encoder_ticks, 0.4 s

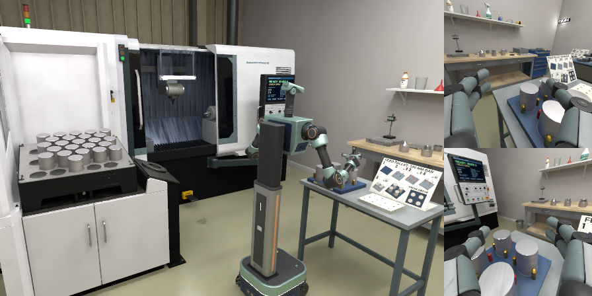R joints -6 30 115 89 -27 35, 573 -210 315, 82 57 0, 57 -82 0, 95, tips 0 -57 145, 12 55 147, -12 55 147. L joints -6 29 114 88 -28 35, 576 208 313, 82 -57 -1, -57 -82 0, 95, tips 0 57 145, 12 -56 146, -12 -55 146. Torso joints 811. Base. Camera -1559 -1440 926, 57 79 -25, 81 -58 2
1974,2385,3355,3056,1743,2441,95,0,-57,145,12,55,147,-12,55,147,1983,2377,3346,3050,1732,2442,95,0,57,145,12,-56,146,-12,-55,146,811,0,0,2048

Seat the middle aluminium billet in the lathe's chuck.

1976,2384,3353,3056,1742,2441,95,0,-57,145,12,56,147,-12,55,147,1986,2374,3344,3048,1731,2443,95,0,57,145,12,-55,146,-12,-55,146,810,-102,7,2146
